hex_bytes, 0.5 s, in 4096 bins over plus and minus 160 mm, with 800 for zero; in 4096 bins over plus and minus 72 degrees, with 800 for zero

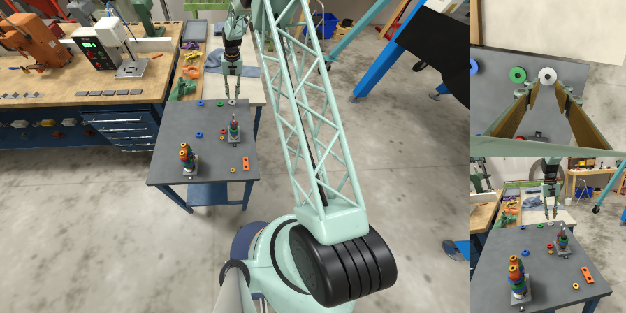R -15 709 922, 0 100 -3, 100 0 5, 41. Camera 793, 0 86 51, 100 0 0

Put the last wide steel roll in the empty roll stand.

87C8058A67FC8007FF936
